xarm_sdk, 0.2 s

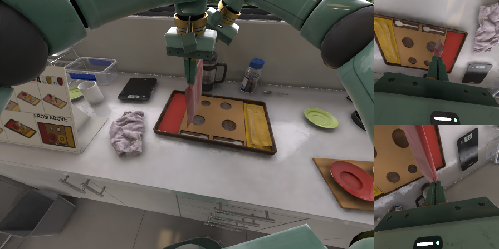R 690 -197 253, 27 33 -90, 43 80 42, 2. L 528 -105 248, 8 -5 -100, 47 88 0, 2. Base. Head -12 48. Camera 171 -17 455, 65 -14 -74, -21 -98 0
right.set_servo_cartesian([690.5, -197.3, 253.0, 154.9, 4.4, 149.7])
right.set_gripper_position(13)
left.set_servo_cartesian([528.0, -104.5, 247.6, -179.9, 5.3, 151.8])
left.set_gripper_position(13)
base.move(0.0, 0.0, 0.0)
head.move(-12.0, 48.0)

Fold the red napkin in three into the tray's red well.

right.set_servo_cartesian([690.6, -197.2, 253.0, 154.9, 4.4, 149.7])
right.set_gripper_position(8)
left.set_servo_cartesian([528.0, -104.4, 247.6, -179.9, 5.3, 151.8])
left.set_gripper_position(7)
base.move(2.2, 3.5, 0.1)
head.move(-11.9, 48.0)
